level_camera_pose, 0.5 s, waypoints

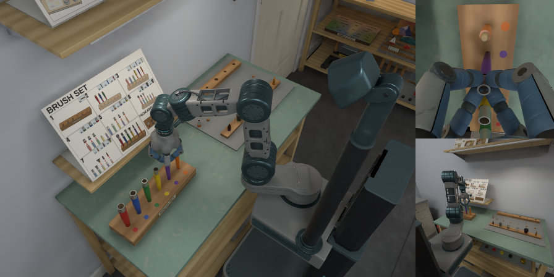R -156 1011 768, -6 100 1, 18 2 -98, 10, tips 0 -15 156, 14 0 156, 0 14 155, -14 0 156. Base. Camera 1184, 0 76 65, 100 0 0
R461753442494600501518502402010t500500500i500500500m500500500r500500500 B500500500

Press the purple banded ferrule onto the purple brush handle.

R461755442494600501518502402000t500518490i468500477m500469477r532500477
